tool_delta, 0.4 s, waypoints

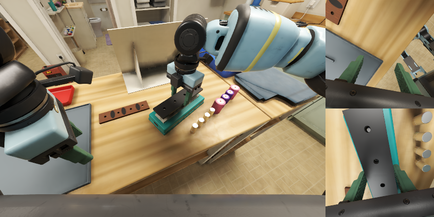R 67 297 298, -1 100 0, 66 0 -75, 55. L -184 237 91, 0 100 0, 66 0 -75, 66. Base. Head 0 51. Camera 382, 0 77 63, 100 0 0

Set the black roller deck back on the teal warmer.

R500500510500500500490 L501500500500500500500 B500500500
